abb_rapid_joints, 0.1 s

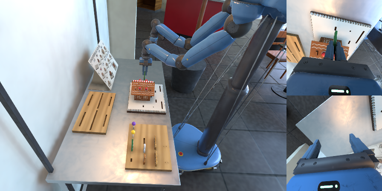R joints 4 28 88 0 -115 -4, 584 -255 239, 0 0 -100, 0 100 0, 94. L joints -25 32 66 -9 -106 132, 556 28 161, -6 20 -98, -95 -33 -1, 11. Torso joints 841. Base. Camera 243 1095 872, 21 -73 -65, -94 -33 7
T_ROB_R: MoveAbsJ [4.5,27.7,87.6,-0.1,-115.1,-4.5], vmax, fine, tool0;
T_ROB_R: g_MoveTo 94.0;
T_ROB_L: MoveAbsJ [-25.3,31.7,65.8,-9.1,-105.5,132.5], vmax, fine, tool0;
T_ROB_L: g_MoveTo 11.1;
Set_torso [840.5];
Set_base [0.0,0.0,0.0];

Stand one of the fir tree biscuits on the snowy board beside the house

T_ROB_R: MoveAbsJ [4.4,27.7,87.7,0.0,-115.2,-4.4], vmax, fine, tool0;
T_ROB_L: MoveAbsJ [-26.0,33.1,58.4,-9.9,-101.0,133.9], vmax, fine, tool0;
T_ROB_L: g_MoveTo 0.4;
Set_base [-0.1,0.1,0.0];
